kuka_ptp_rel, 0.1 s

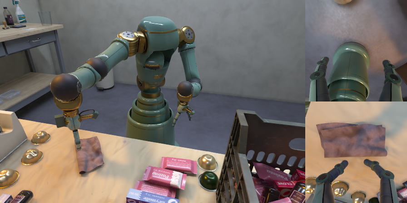R joints 81 53 -31 38 47 -103 -23, 457 -507 794, 1 -1 -100, 100 -7 1, 25, tips 0 -18 96, 0 17 97. L joints 39 1 -49 99 23 -116 146, 355 -39 643, 0 0 -100, 0 -100 0, 83, tips 0 50 96, 0 -49 97. Torso joints 199. Camera 932 -548 1165, -75 45 -48, 51 86 1

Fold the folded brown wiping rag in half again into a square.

R: GRIP(25.3)
